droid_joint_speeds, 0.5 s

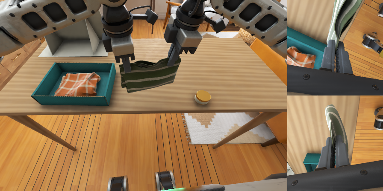R joints 77 38 -63 104 -95 101 -34, 448 -131 201, 7 15 -99, -99 -10 -9, 4. L joints 86 17 -75 97 83 -101 -6, 433 14 201, 9 -4 -99, -99 -11 -8, 4. Torso joints 379. Base. Head -6 53. Camera 114 -8 464, 60 -6 -79, -10 -100 0

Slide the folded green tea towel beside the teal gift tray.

[0.00, -0.01, 0.00, 0.00, 0.00, 0.00, 0.00, 0.97, 0.00, 0.00, 0.00, 0.00, 0.00, 0.00, 0.00, 0.98, 0.000, 0.000, 0.000, -0.182, 0.00, 0.00]
